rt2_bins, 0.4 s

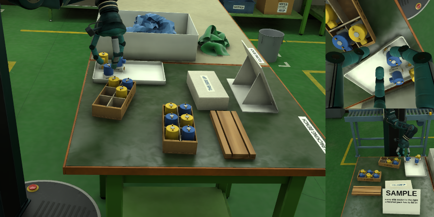R 268 153 92, 1 -1 -100, -56 83 -1, 45, tips 0 -31 153, 26 15 153, -27 15 152. Base. Camera 570 -986 586, -9 87 -49, 99 14 7

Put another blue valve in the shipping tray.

0 114 157 117 129 129 152 178 128 128 128 128 128 128 128 128 128 128 128 128
